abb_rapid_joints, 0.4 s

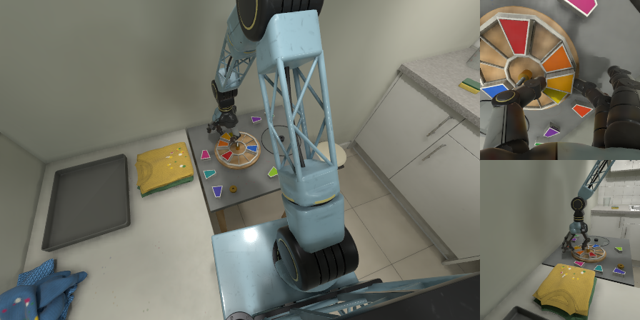R joints -5 37 4 111 -3 32 -26, 674 93 56, 1 2 -100, 80 59 2, 47, tips 0 -37 176, 30 95 176, 0 33 178, -30 95 177. Torso joints 505. Camera 10 187 824, 55 -13 -83, -23 -97 0
MoveAbsJ [-4.7,36.9,4.4,110.6,-3.1,32.1,-25.6], vmax, fine, tool0;
g_MoveTo 46.8;
Set_thumb [0.0,-36.9,176.2];
Set_index [30.3,95.4,176.4];
Set_middle [0.0,33.3,178.4];
Set_ring [-30.3,94.8,176.5];
Set_torso [504.7];

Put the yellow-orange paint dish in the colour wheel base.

MoveAbsJ [-4.8,37.0,4.4,110.9,-3.2,31.6,-25.6], vmax, fine, tool0;
g_MoveTo 31.9;
Set_thumb [0.0,-28.1,174.3];
Set_index [30.3,95.0,176.5];
Set_middle [0.0,19.7,175.5];
Set_ring [-30.3,94.7,176.6];
